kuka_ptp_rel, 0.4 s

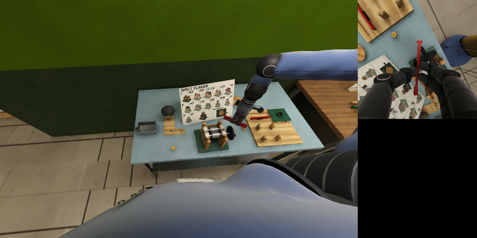R joints 101 75 -122 133 -74 -14 7, 476 -447 235, 2 -3 -100, -74 67 -3, 1, tips 0 -12 176, 15 12 178, -15 12 178. Torso joints 940. Base. Camera 123 -24 908, 53 -11 -84, -20 -98 0

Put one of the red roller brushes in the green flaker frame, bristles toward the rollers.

PTP_REL {A1 0.01, A2 -4.18, A3 -1.59, A4 4.36, A5 1.08, A6 -1.56, A7 -6.61}
GRIP(0.0)
SET_torso({t1 -1.6})
